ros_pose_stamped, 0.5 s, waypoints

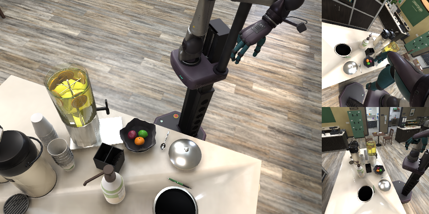R 102 395 674, 0 0 -100, 100 0 0, 79, tips 15 -1 124, 24 91 125, 6 95 125, -10 40 66, -22 39 60. Camera 735 869 1282, -30 -51 -81, -90 43 7
pose: {position: {x: 0.1024, y: 0.3953, z: 0.6744}, orientation: {x: 0.707, y: 0.707, z: -0.001, w: 0.000}}
gripper: {position: 0.0787}
thumb: {thumb_x: 0.0151, thumb_y: -0.0008, thumb_z: 0.1243}
index: {index_x: 0.0236, index_y: 0.0909, index_z: 0.1255}
middle: {middle_x: 0.0058, middle_y: 0.0950, middle_z: 0.1253}
ring: {ring_x: -0.0098, ring_y: 0.0399, ring_z: 0.0662}
little: {little_x: -0.0216, little_y: 0.0393, little_z: 0.0598}

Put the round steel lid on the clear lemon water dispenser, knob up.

pose: {position: {x: 0.1371, y: 0.4022, z: 0.5753}, orientation: {x: 0.715, y: 0.699, z: -0.001, w: 0.002}}
gripper: {position: 0.0550}
thumb: {thumb_x: 0.0150, thumb_y: 0.0146, thumb_z: 0.1245}
index: {index_x: 0.0236, index_y: 0.0813, index_z: 0.1254}
middle: {middle_x: 0.0064, middle_y: 0.0828, middle_z: 0.1254}
ring: {ring_x: -0.0098, ring_y: 0.0404, ring_z: 0.0650}
little: {little_x: -0.0211, little_y: 0.0393, little_z: 0.0587}
